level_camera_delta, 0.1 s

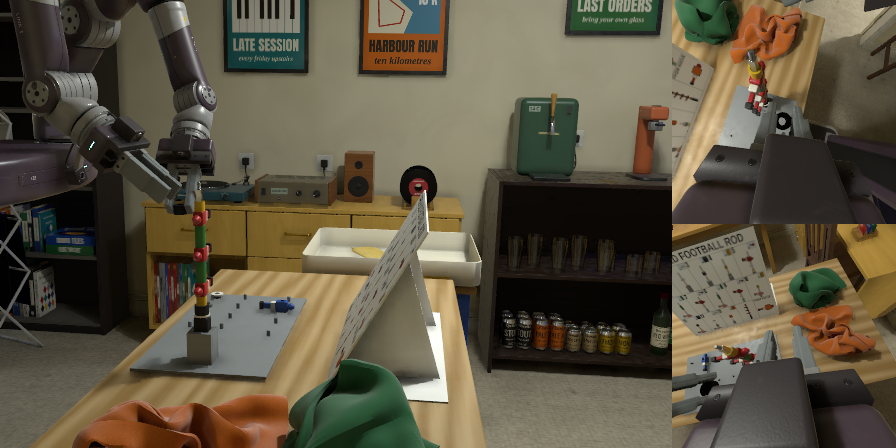R -249 150 981, 77 61 -17, -22 0 -98, 26. L -263 198 1132, -1 76 -65, -100 0 1, 22. Base. Camera 466, 0 20 98, 100 -2 0

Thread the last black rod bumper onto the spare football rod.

R500500500500500500500 L526457496500506500492 B500500500
